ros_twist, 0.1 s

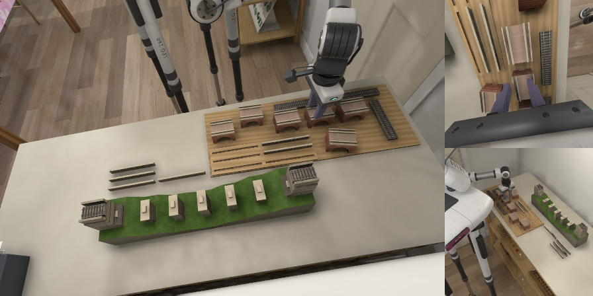R 669 90 85, 1 0 -100, -94 35 -1, 33. Base. Camera 932 -302 670, -46 16 -87, 52 85 -12

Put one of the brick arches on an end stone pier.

twist: {linear: {x: 0.002, y: 0.067, z: -0.009}, angular: {x: -0.03, y: 0.00, z: -0.21}}
gripper: {position: 0.033}
cmd_vel: {linear: {x: 0.000, y: 0.000}, angular: {z: 0.00}}
